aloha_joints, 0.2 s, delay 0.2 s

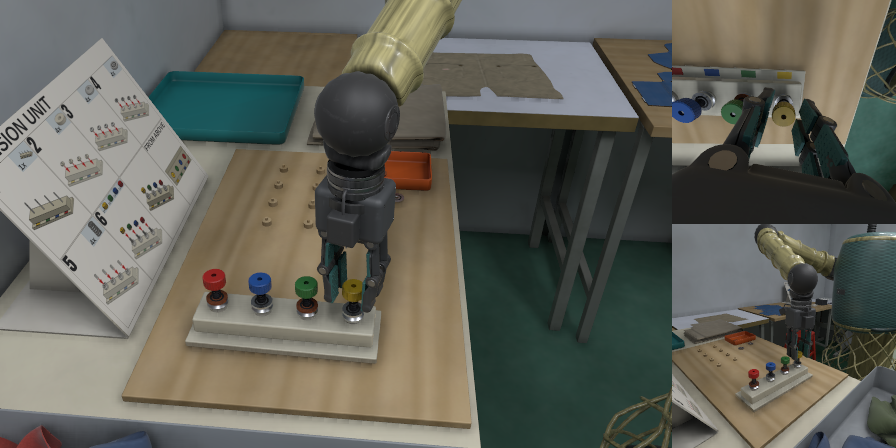R joints 106 -4 68 90 -72 -68 -7, 621 295 907, 0 0 -100, -100 -8 0, 36. Torso joints 631. Base. Camera 374 843 1426, 36 -73 -58, -90 -44 0
[1.855, -0.070, 1.187, 1.579, -1.264, -1.180, -0.118, 0.32, 0.631, 0.000, 0.000, 0.000]

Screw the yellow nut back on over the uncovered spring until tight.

[1.795, -0.049, 1.247, 1.577, -1.332, -1.244, -0.959, 0.32, 0.632, 0.000, 0.000, 0.000]
